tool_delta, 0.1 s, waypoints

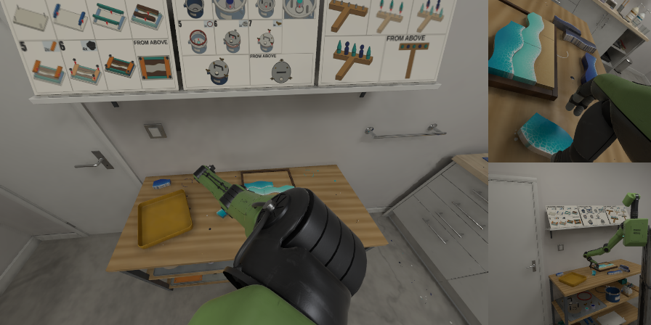R -86 771 462, 0 100 0, 94 0 -33, 66, tips 15 7 125, 23 88 126, 7 87 125, -10 40 66. Base. Head -57 46. Camera 1683, 0 72 70, 100 0 0

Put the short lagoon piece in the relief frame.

R500500542500500500500t500500500i500500500m500500500r500500500 B500500500 E501500
